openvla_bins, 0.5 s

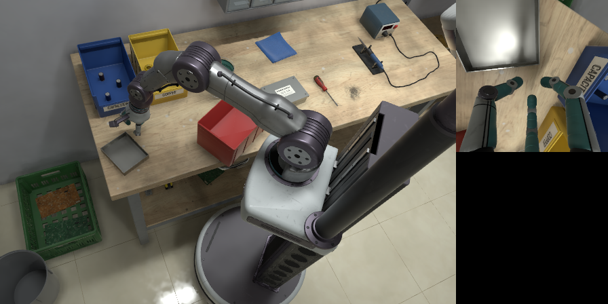R -302 -87 1163, -32 39 86, -20 -92 34, 30, tips 0 -22 123, 19 11 123, -19 11 123. Camera 1052, 13 -50 -86

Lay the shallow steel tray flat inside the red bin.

132 160 120 124 131 120 66 128 128 128 128 128 128 128 128 128
